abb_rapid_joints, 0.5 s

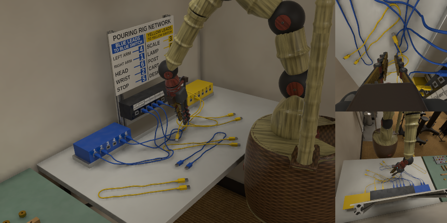R joints 3 15 36 98 -32 38 -56, 522 -113 110, -6 -32 -95, 98 -19 0, 21. Torso joints 252. Base. Camera -66 1212 864, 40 -80 -44, -90 -42 -6
MoveAbsJ [2.8,14.9,36.1,98.0,-31.6,37.9,-55.5], vmax, fine, tool0;
g_MoveTo 20.7;
Set_torso [252.0];
Set_base [0.0,0.0,0.0];

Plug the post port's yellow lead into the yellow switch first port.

MoveAbsJ [-2.6,16.7,42.6,96.5,-52.8,30.0,-52.9], vmax, fine, tool0;
Set_base [-0.1,0.0,0.0];
